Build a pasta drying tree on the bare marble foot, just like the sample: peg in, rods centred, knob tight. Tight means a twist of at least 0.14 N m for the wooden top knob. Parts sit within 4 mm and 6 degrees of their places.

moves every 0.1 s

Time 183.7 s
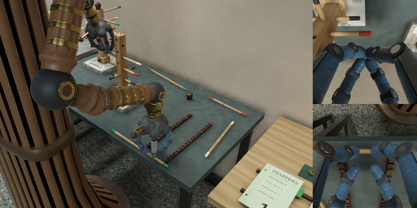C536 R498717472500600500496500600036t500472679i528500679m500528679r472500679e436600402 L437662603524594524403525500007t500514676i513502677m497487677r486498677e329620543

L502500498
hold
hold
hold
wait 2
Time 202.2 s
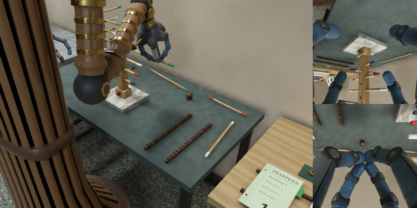C536 R502645543522594526493475597008t500486676i514498677m498514677r486502677e452619435 L372675598554584494449539577119t500570679i570500679m500430679r431500679e269583529

R496500503
R497500502
R497500502
R496500502
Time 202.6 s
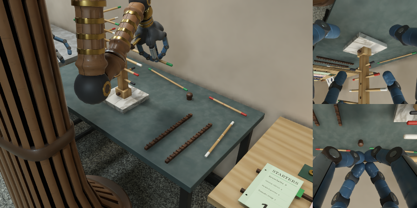C536 R501645545522594526493475597008t500486676i514498677m498514677r486502677e452619436 L372675598554584494449539577119t500570679i570500679m500430679r431500679e269583529

R496501502
R496501502
R496500503
R496500503
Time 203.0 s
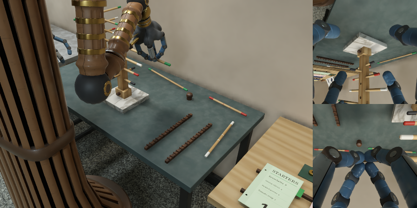C536 R499646547522594526493475597008t500486676i514498677m498514677r486502677e452619437 L372675598554584494449539577119t500570679i570500679m500430679r431500679e269583529

R496500503
R497499502
R497499502
R496499503
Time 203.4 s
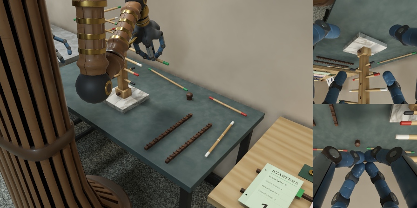C536 R497646548522594526493475597008t500486676i514498677m498514677r486502677e453620438 L372675598554584494449539577119t500570679i570500679m500430679r431500679e269583529

R496500503
R497500503
R496500503
R496499502
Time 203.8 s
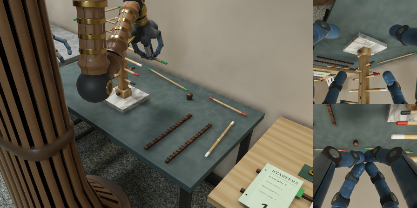C536 R495646550522594526493475597008t500486676i514498677m498514677r486502677e453620440 L372675598554584494449539577119t500570679i570500679m500430679r431500679e269583529

R496499502
R497500502
R497500502
R497500502
